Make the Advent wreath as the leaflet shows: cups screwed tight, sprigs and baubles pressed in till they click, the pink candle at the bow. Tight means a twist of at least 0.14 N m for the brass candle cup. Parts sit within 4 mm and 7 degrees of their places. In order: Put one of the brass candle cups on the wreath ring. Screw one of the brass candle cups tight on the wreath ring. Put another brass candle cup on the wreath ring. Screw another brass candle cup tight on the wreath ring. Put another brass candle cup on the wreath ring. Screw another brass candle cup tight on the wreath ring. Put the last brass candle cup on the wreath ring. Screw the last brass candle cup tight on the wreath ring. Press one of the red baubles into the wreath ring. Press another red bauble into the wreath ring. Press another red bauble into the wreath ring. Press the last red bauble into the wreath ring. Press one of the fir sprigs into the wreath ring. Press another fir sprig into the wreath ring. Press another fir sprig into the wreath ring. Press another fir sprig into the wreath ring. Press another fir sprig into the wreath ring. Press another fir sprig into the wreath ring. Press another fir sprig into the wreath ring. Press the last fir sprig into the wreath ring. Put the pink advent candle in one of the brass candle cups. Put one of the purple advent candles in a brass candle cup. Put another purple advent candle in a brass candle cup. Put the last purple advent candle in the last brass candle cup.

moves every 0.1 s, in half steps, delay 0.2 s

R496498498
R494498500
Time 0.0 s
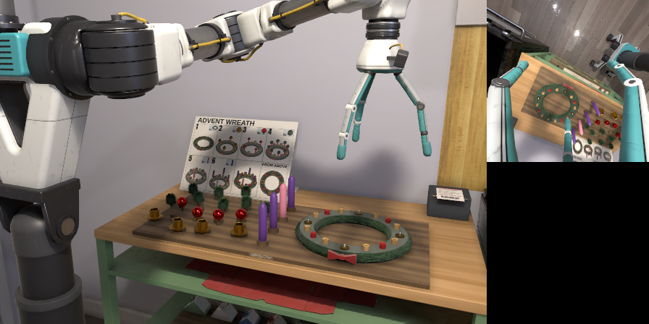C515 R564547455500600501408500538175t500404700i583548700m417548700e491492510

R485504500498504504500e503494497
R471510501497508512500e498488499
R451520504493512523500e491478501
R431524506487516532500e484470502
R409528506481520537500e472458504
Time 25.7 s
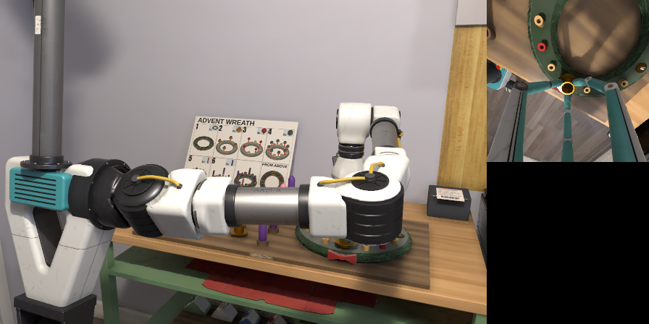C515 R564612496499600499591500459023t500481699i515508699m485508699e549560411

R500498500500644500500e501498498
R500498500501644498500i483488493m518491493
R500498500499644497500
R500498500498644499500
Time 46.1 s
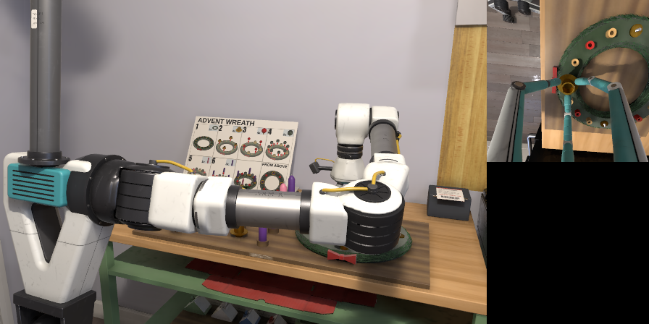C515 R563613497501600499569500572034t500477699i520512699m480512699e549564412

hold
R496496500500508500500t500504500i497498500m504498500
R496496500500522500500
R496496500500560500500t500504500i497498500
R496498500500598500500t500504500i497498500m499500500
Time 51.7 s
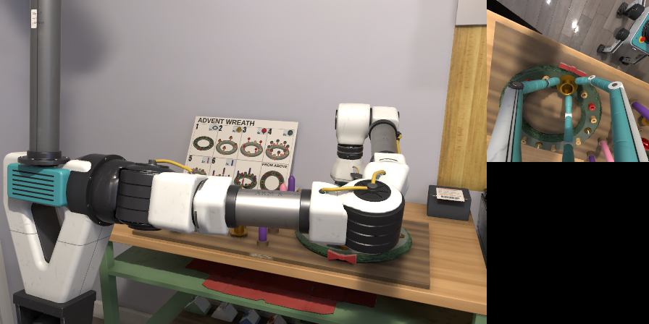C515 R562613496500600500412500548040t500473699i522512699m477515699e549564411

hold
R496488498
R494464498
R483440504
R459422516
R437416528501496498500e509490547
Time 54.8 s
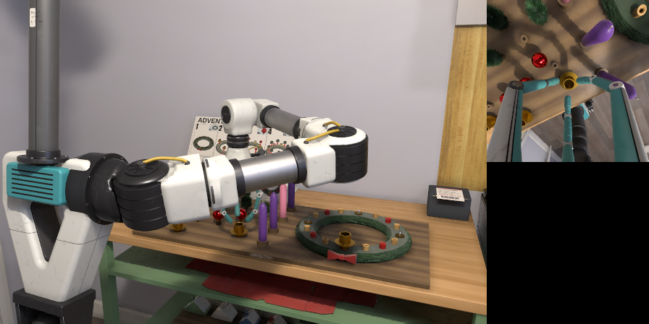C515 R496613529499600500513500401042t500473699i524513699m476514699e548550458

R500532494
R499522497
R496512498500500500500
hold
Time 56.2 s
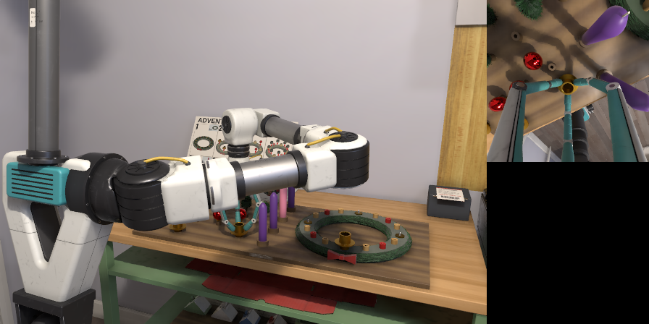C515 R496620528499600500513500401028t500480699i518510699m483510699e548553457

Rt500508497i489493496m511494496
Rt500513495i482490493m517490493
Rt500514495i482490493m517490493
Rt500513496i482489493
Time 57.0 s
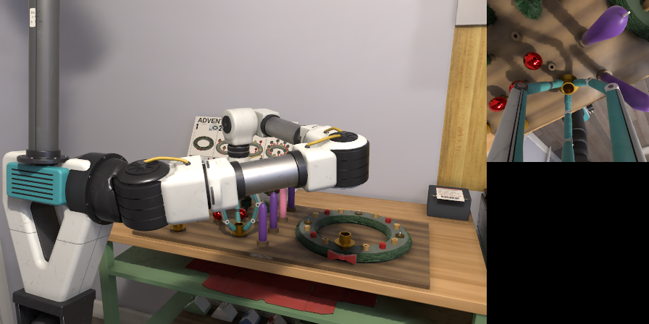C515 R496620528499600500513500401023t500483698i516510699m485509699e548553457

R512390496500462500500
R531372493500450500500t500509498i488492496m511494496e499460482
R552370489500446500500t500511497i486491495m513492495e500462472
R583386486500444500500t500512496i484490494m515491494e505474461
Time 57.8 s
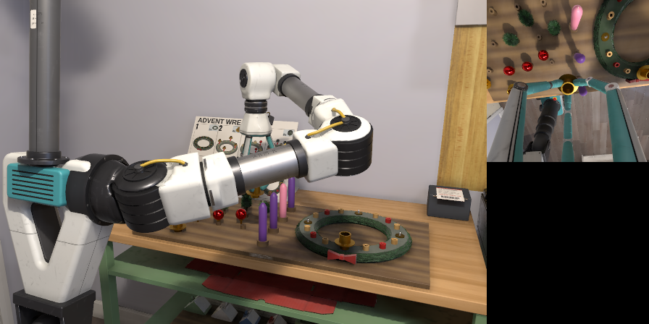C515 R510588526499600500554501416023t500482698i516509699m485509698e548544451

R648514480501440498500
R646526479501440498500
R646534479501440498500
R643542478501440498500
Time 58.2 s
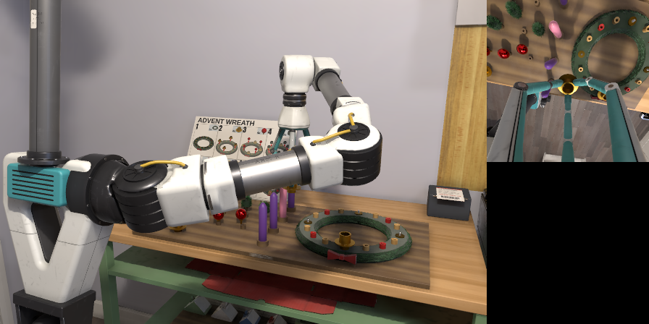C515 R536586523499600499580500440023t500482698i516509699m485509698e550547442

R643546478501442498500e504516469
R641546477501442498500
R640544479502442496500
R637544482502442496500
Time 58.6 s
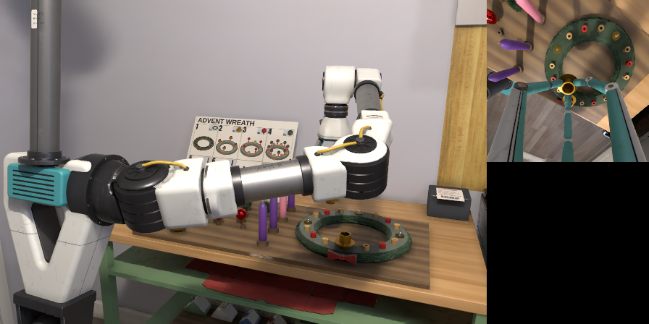C515 R561593519498600499596501471023t500482698i516509699m485509698e551551436

R635546486502442496500i483488493m515490494
R625540484501442498500
R614534484501444498500
R586528485501454498500
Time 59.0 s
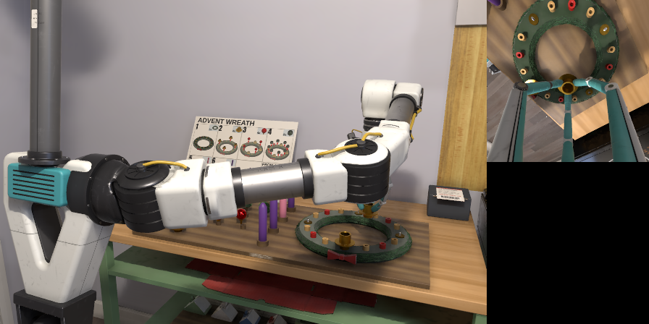C515 R586602516499600499600501505023t500482698i516509699m485509698e551552437

R558526491502468496500
R528518494500482496500
hold
hold
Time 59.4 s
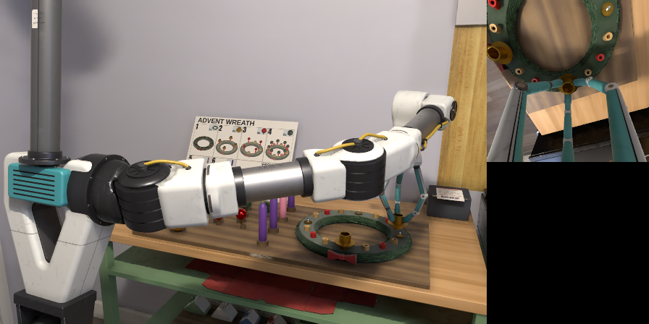C515 R603608513499600499595501532023t500482698i516509699m485508698e551553442

hold
hold
R496498500i484487493
R496500500
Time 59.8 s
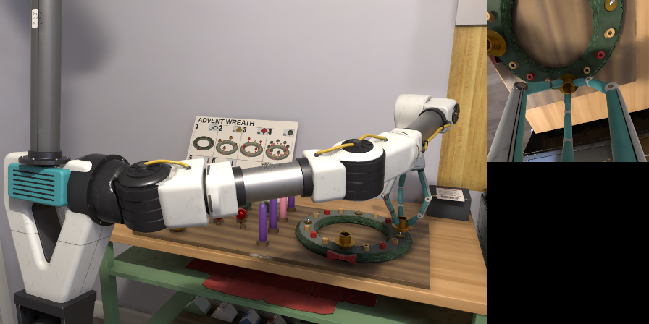C515 R604609513501600499593500536023t500482698i516509699m485508698e551553442

R496504500
R496506500
R496508500
R496508500
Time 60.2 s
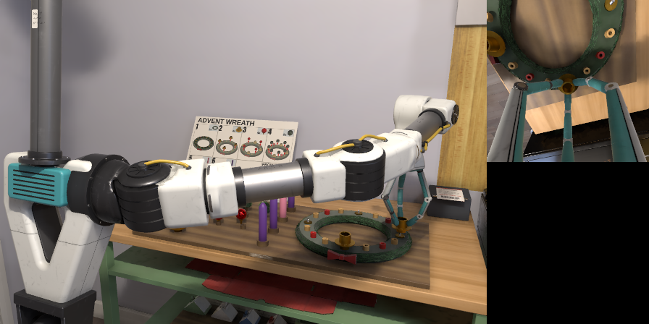C515 R604610514501600499593500536023t500482699i516509699m486508698e551554442

R496508498
R496508498
R496504498502500501500
R496496498500500500500
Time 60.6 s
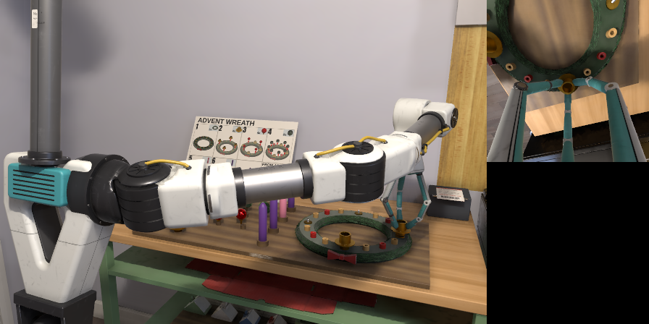C515 R604612514501600499593500536023t500482699i517508699m486508698e551554442

hold
hold
hold
hold
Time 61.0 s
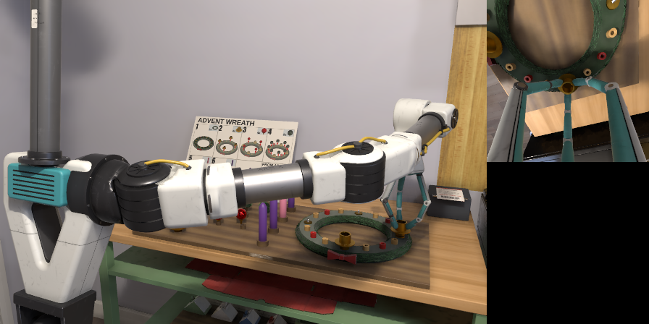C515 R604612514500600499593500536023t500482699i517508699m486508698e551555442

Rm513491495
R496496498500504500500
R497498497500520500500
R498498495500542500500
R498498495500582500500
R497498497500616500500
R497498497501640498500
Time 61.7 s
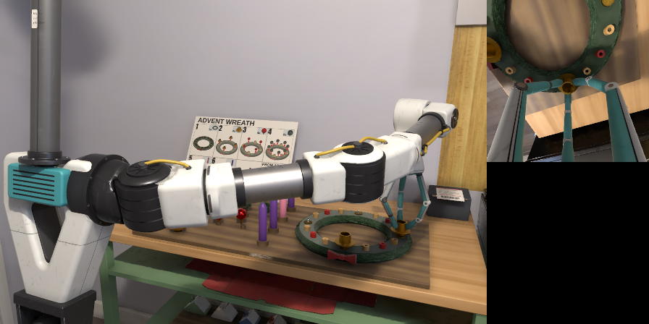C515 R604612514500600499597500526023t500482699i517508699m486508698e551555442

R497498497501646498500
R499498497501650498500t501513496i482490493m511490495
R499498497500650500500
R498498499500650500500
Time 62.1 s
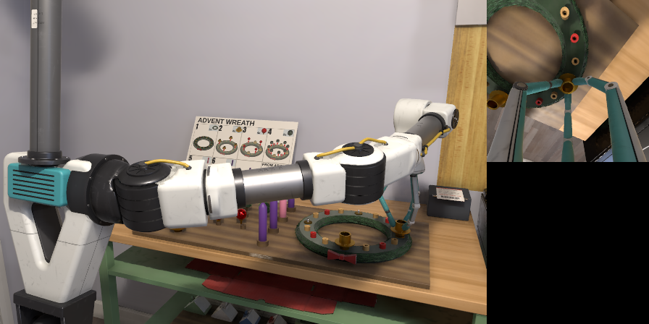C515 R604612513500600499589500454023t500481699i517507699m487508698e551555442

R498498499500650500500
R498498499500650500500e499496508
R499496497500650500500t501514496i485489494m514492495
R501496498500650500500
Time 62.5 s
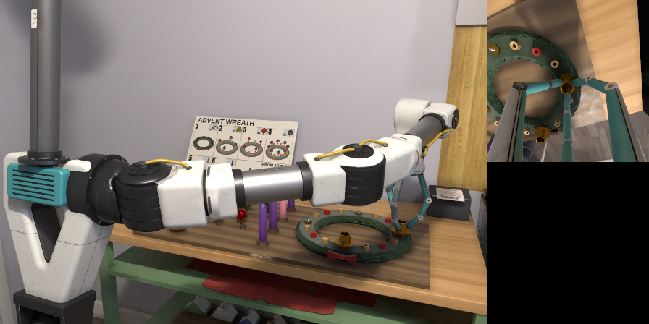C515 R604612513499600500520500402023t500480699i515508698m485507698e551556442

R501496498500652500500t501515495
R501496498498652499500
R501496498498650499500
R502496496499650497500
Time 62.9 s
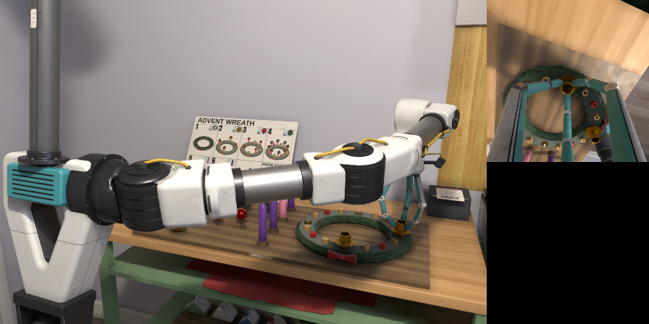C515 R603612513499600501437500423023t500481698i515509698m484507699e551555442

R500496496501650498500i485486493m515490494
R500498496501652498500
R500498496500652500500
R500496496500650500500e500496511
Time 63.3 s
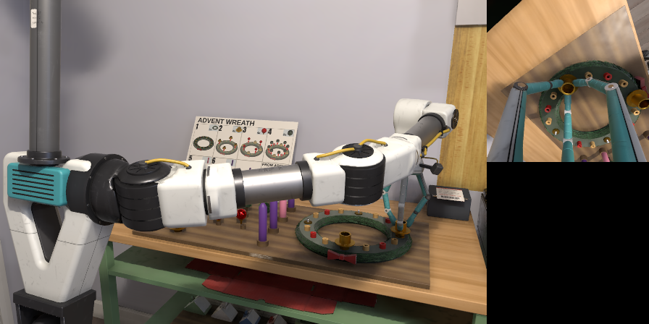C515 R603612513500600501400500501023t500483698i515510699m484509699e551556442

R500496496500650500500
R500496496500650500500
R498496495500650500500
R498496495500650500500
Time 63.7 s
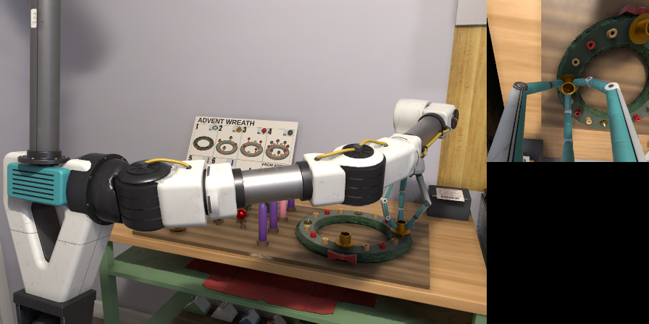C515 R603612514501600501438500579023t500483698i517509699m485509698e551556442

R498496495500642500500t501512496m512488494
R498496495500602500500
hold
hold
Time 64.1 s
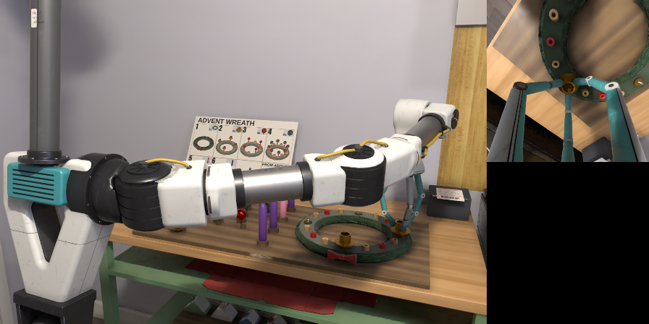C515 R604612514501600500521500598023t500483698i517508699m486509698e551556441

R498496495500504500500
Rt501512497i482488493
hold
R496496498
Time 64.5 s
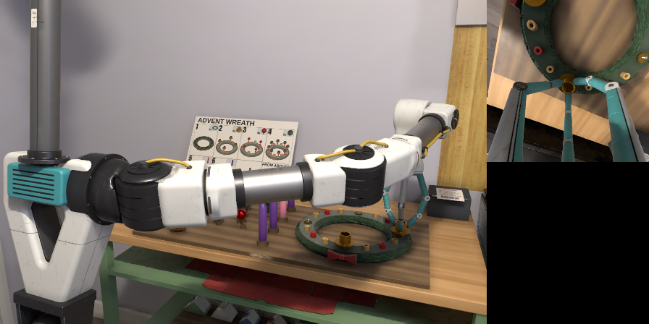C515 R604613514501600500544500590023t500482698i518508699m487509698e551556442

hold
Rt501513496i481489493m510488495
hold
hold
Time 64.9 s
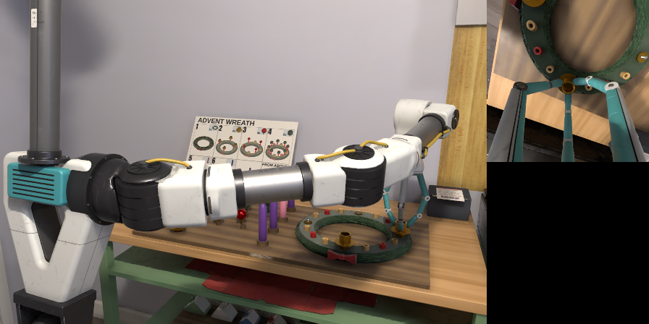C515 R604613514501600500544500590023t500482698i517508699m486508698e551556442

hold
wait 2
R496496498500498500500t501513496m510490496
R497496497500484500500t501506498i491494497m505495498
R497496497500464500500t500499500i501500500m500500499
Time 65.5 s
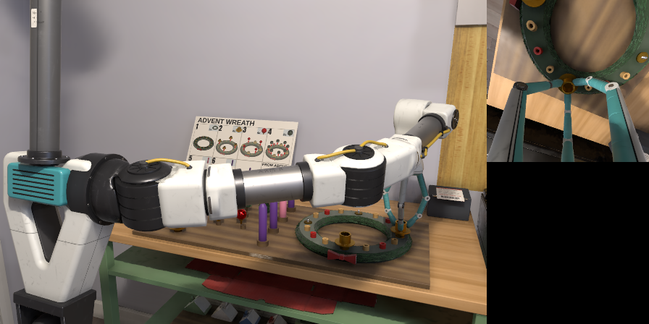C515 R604613514501600500544500590023t500482698i517509699m486508698e551556442

R498496495500424500500i501500500m499500500
R498496495501388498500t500498500i502500500m499501500
R497496497501364498500t500498500i501499500m499501500
R496496498501354498500
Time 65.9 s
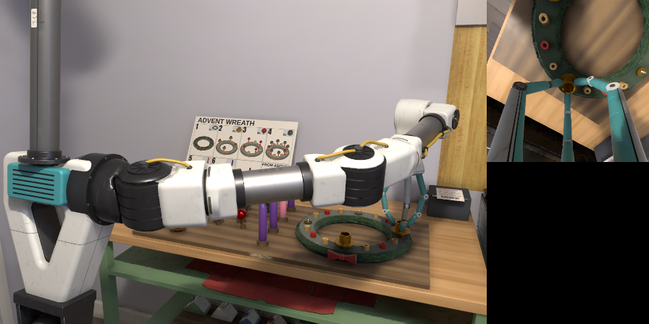C515 R604612514500600500518500598027t500481698i519511699m484508698e551556442

R496496498498352499500m500501500
R496496498498352499500
R496496498500352500500
R494496498500352500500
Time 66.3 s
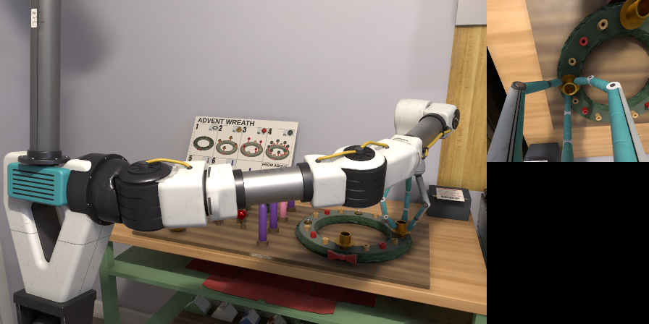C515 R604612513501600501437500578030t500479699i520510699m482509698e551557441

R494496498500352500500m502500499
R494498498500352500500e499496508
R496496498500352500500m504500499
R496496498500352500500
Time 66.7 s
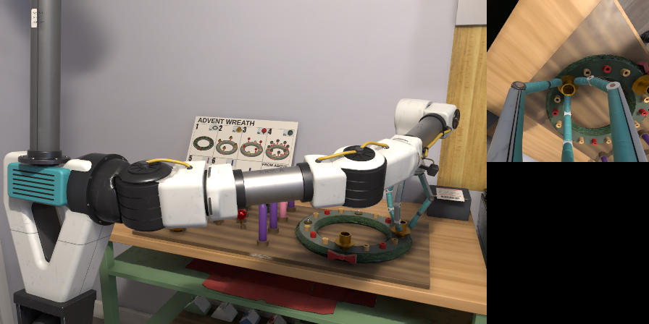C515 R604612513500600501400500501031t500479699i520510699m481510699e551557442

R498496499501352498500m504499499
R496498498501352498500m504498499
R496498498500352500500
R496496498500352500500
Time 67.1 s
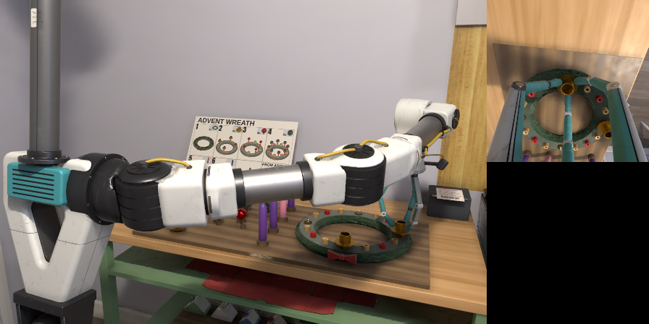C515 R604612513499600500436500424030t500479699i520510699m482511698e551556442

R496496498500352500500
R496496498502352501500
R496496498500352500500
R496496498500352500500
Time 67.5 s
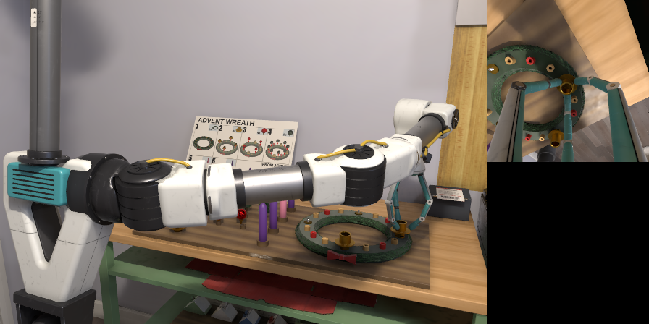C515 R604612513499600499518500402030t500478699i520510699m483510698e551556442

R496496498500352500500t500501500e499494508
R496496498500352500500
R496496498500352500500
R496498498500360500500m499500500
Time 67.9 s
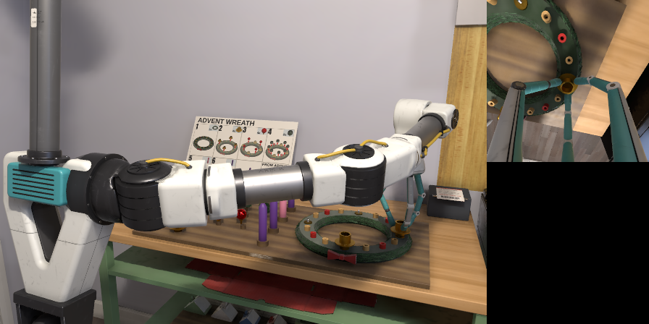C515 R604612513500600499587500451029t500478699i520510699m484509698e551556442

R498498499500400500500
hold
R496496498500482500500
hold
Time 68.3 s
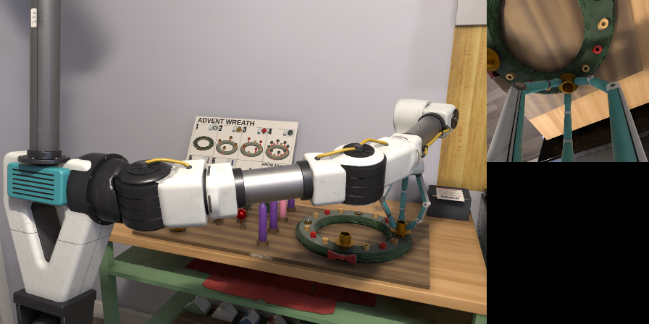C515 R604612513500600499597500522029t500479699i520510699m484509698e551555442

hold
R496496500500508500500t500501501i497500500m499501502
R493498501500524500500t500503501i495499500m501500502
R493498501500564500500t500504500m502499501
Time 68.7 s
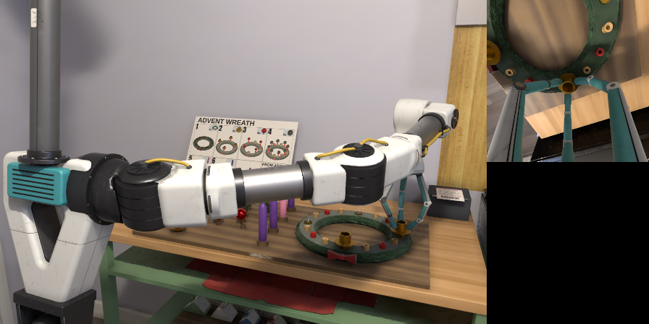C515 R604612513500600499596500526029t500479699i520510699m484509698e551555442

R496498500500604500500t500502499i497499499m502499499
R496496498500634500500t500505498i492496497m507495497
R496496498500646500500t500509497i486493495m512492495
R496496500501650498500
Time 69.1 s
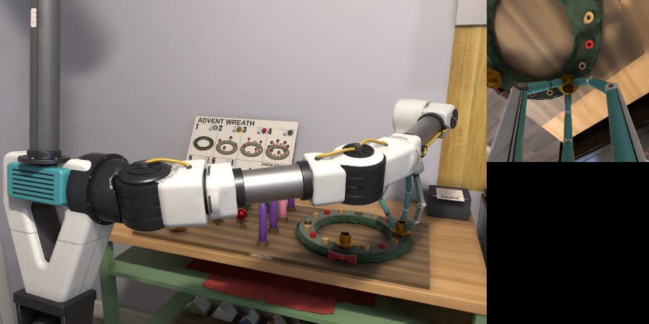C515 R604613514500600499599500485026t500481699i517509699m484510699e551556442

R497496501501650498500t500511497i486492495m512492496
R497496501500650500500t500512496i484491494m514491495e498496510
R498496499500650500500t500513495i483490493m517490493
R498494499500652500500
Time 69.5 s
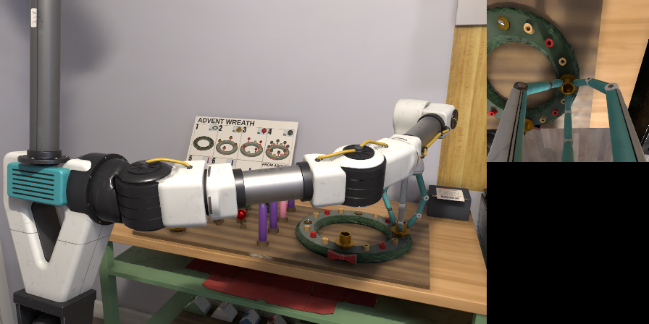C515 R604613513499600499551500414023t500482699i515509699m485509699e551556442

R498494499501652498500t500513496i484489493m517489493
R498494499501650498500
R496494498500650500500
R496494498500650500500
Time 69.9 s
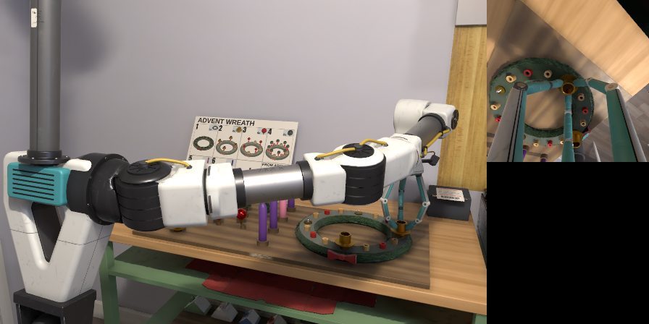C515 R604613513499600500465500406023t500482698i515510699m485509699e551556442

R496496498500650500500
R496496498500650500500
R496496498500650500500
R496496498500650500500
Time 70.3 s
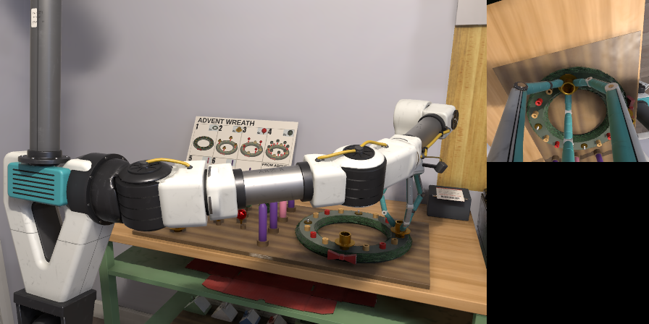C515 R603613513499600501405500468023t500482698i516509699m486509698e551556442

R496494498498650499500e497496507
R496494498500650500500
R496494498500652500500
R496496498500652500500
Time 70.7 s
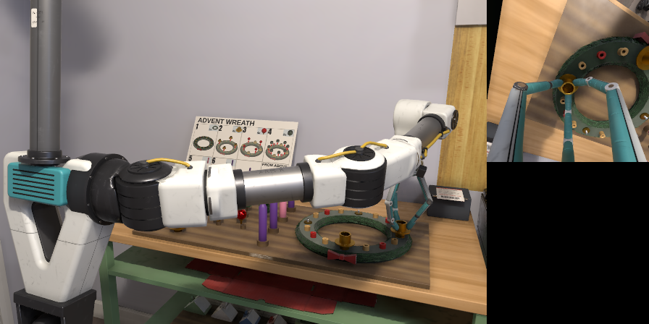C515 R603613514500600501416500554023t500482698i516509699m486509698e551557442

R494496498500650500500t500513496i482490493m515489494
R494496498500650500500
R494494498500642500500
R496494498500602500500
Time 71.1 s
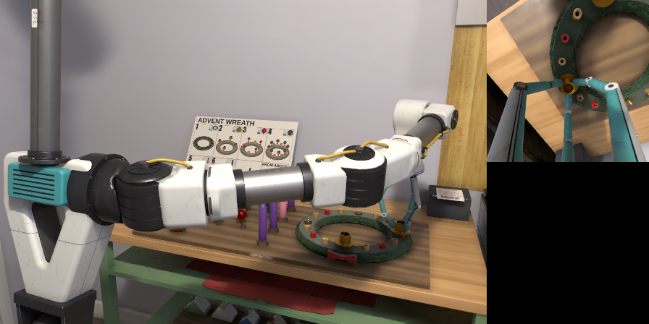C515 R603613514501600500489500599023t500482698i516509699m486509698e551556442

hold
Rt500508498i489492495m510493496
hold
Ri488492496
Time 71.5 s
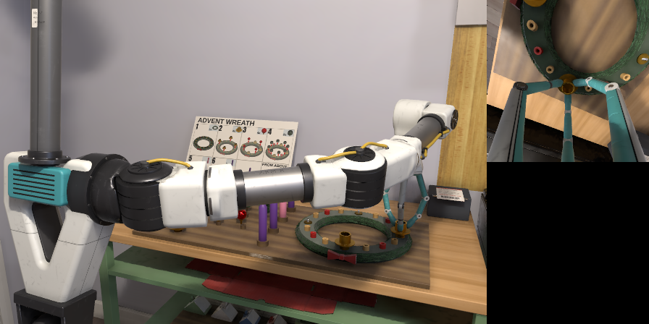C515 R604613514501600500543500590023t500482698i516509699m485509698e551557442

hold
hold
R494494500
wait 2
R494494498500486500500t500507498i491494497m508495497
R494494498500464500500t500502499i497498499m503498499
R494494498500424500500t500499500i501500500m500501500
R496494498500388500500t500499500i502500500m500501500
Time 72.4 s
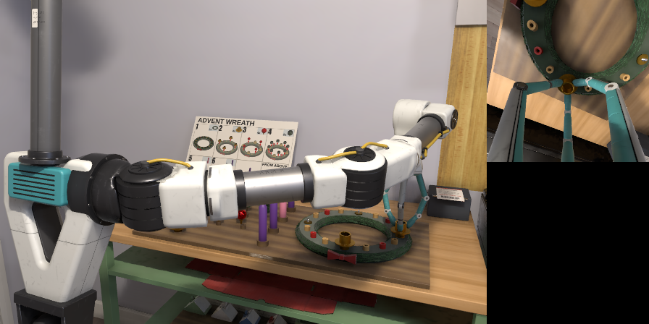C515 R604613514501600500540500592024t500481699i516509699m484509699e551557442

R496494498500364500500t500498500i502500500m500501500
R496496498500356500500t500497500i502501500m499501500e499496508
R496498498500352500500t500498500
R496498498500352500500i502501500m499501500
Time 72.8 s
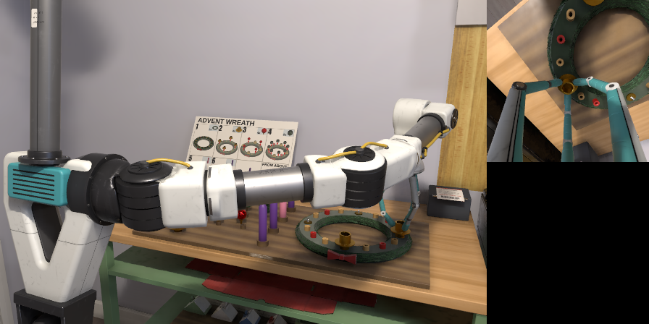C515 R603612514500600500476500597028t500479699i518510699m483510699e551557442

R496498498500352500500m498501500
R496498498501352498500m498501500
R497496497501352498500t500499500i501501500m499501500
R497496497500352500500m499501500
